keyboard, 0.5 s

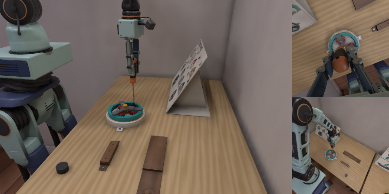R -50 241 788, 0 100 0, -35 0 -94, 31. Base. Camera 466, 0 42 91, 100 1 0

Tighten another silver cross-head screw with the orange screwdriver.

> f9 s1 e9 x11
